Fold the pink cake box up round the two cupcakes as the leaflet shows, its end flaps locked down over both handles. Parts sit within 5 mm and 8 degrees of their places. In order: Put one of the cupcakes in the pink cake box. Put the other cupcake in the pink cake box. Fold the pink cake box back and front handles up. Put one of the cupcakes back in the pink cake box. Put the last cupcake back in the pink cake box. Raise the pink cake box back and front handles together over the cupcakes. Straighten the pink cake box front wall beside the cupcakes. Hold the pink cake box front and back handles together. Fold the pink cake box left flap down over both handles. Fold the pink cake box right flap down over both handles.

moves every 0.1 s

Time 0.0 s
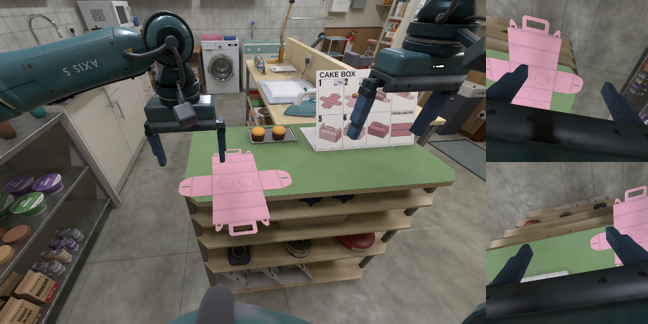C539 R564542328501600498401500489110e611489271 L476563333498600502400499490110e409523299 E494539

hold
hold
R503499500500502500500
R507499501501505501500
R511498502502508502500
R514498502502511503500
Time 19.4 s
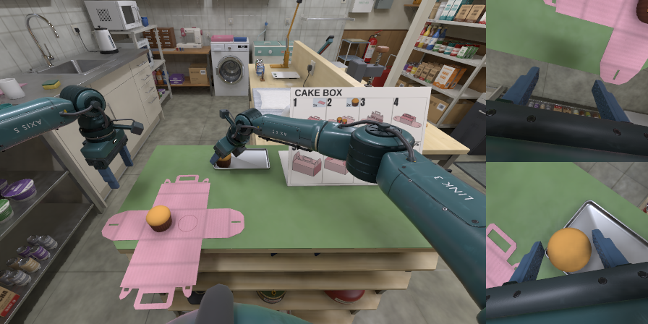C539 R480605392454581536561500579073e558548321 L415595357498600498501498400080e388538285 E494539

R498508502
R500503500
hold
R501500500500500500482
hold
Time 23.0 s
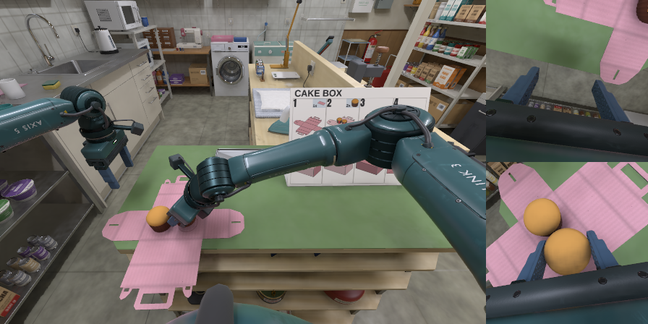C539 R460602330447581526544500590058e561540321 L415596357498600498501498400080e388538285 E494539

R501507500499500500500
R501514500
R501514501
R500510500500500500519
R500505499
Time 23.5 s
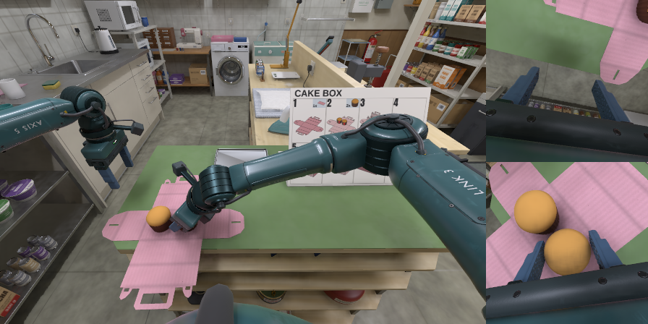C539 R461608330447581525544501590068e561543321 L415596357498600498501498400080e388538285 E494539

hold
hold
hold
hold
R500491500500500500504
R500480500500500500512e500483501
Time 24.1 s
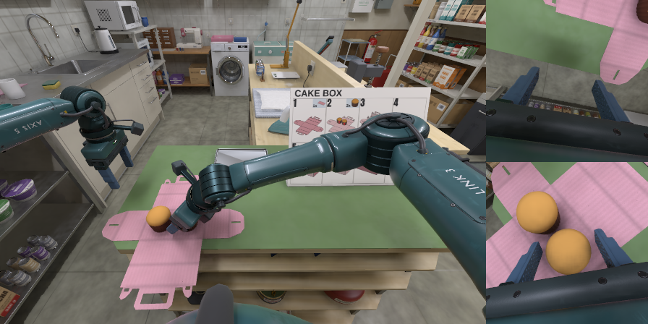C539 R461605330447581525544501590084e562543321 L415596357498600498501498400080e388538285 E494539

R499470498e500479501
R499467496500500499505e500478500 Le499497500
R501475491499497495500e495478499
R502488485498493490503e490482499 Le499501501
R501495480498491488500
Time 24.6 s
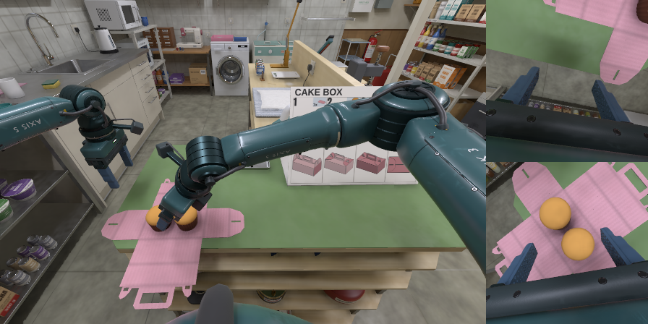C539 R461592325453586521538498593096e560531321 L415595357498600498501498400080e388538285 E494539

R501499476498490487504 L501499501
R502504474498489486500 L508503502
R502504475498489486503 L517504505
R502504475498490486500 L527506508499500500500
R503504475498490486504 L536508510498500500500
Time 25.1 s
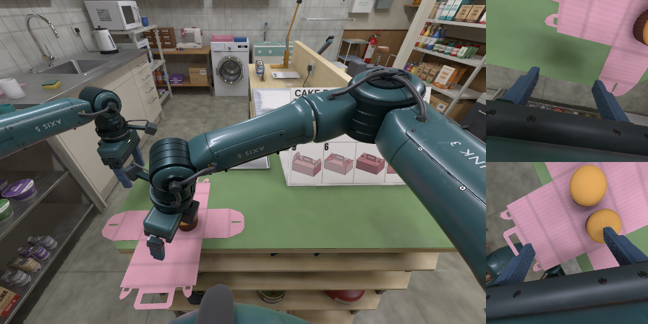C539 R462594311475596510517494598107e548526320 L424597360498600497501497400080e392538289 E494539

R503505476498490486500 L541510512498500500500
R502505477498490486503 L543510513
R502507478498490486500 L544510513499500500500
R503510479499491488500 L544510512498500500500
R502518480499494493500 L542512511
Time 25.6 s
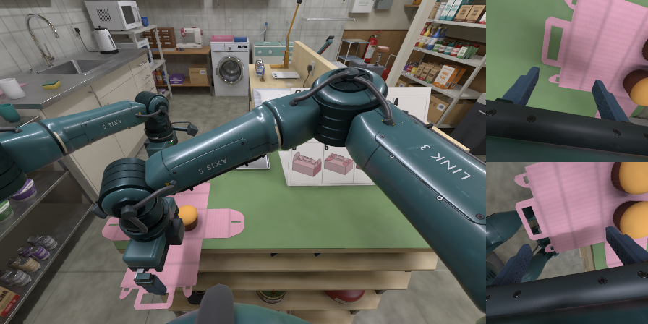C539 R463599298497600505498495600110e535526317 L448603366498600494501494400080e410542301 E494539

R501524480 L537514510499500500500
R501524484 L525515507
R500518490500500500500 L513513503
R500510496 L505508501
hold
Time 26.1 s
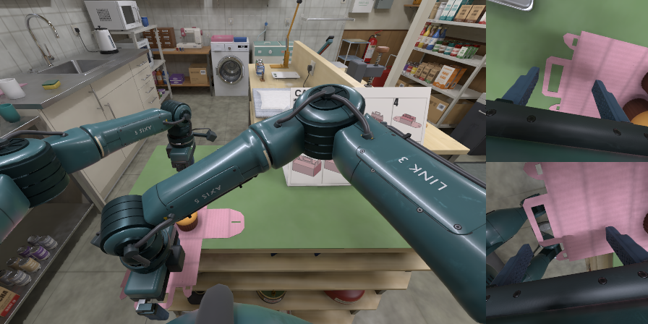C539 R463608292499600504497496600110e530531316 L458609369498600493501493400080e422545305 E494539

hold
R500500500
hold
hold
R500504502 L499506499
R500508505 L497512497501500499500
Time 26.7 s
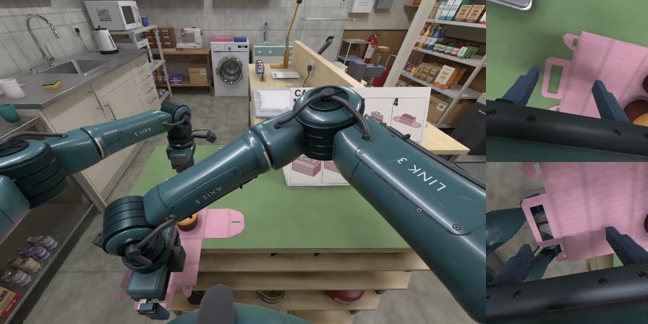C539 R463610293498600504497496600110e530531316 L457611368498600493501493400080e421546305 E494539

R500509505 L497512497
R499507504 L499508498
R500504504 L500504496
R500501505 L500502494
R500497504 L500499495
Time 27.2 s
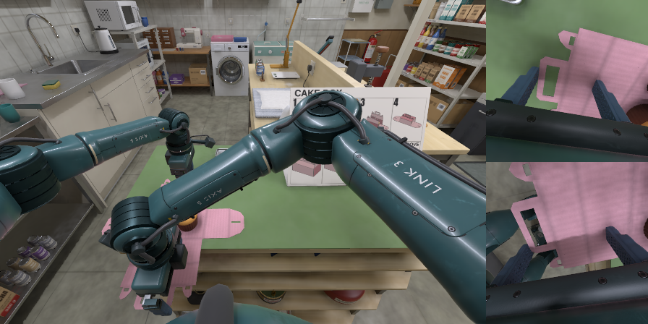C539 R463612295498600504497496600110e530533316 L457613367499600495501495400081e418547304 E494539

R500494503 L501496496
R501492504501500502500 L502493497498500498500
R501491504501500505500 L501492497498500495500
R500489503501500511500 L500490497500499489500
R499488502500499516500 L500488497500499484500
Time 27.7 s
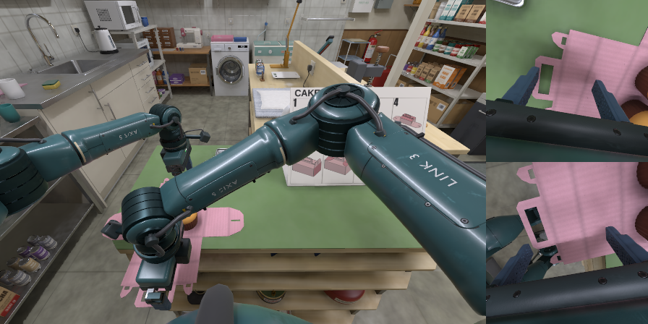C539 R463607296486599504497495600110e536531318 L457609366511599494502494400080e414547302 E494539

R499488503499499518500 L500488497500499481500
R499488504499499519500e535500506 L502488496500499481500
R499488505500499519500 L501488496501499481500
R500488505500499519500 L501488495501499481500
R499487506499499519500 L501487494500499481500
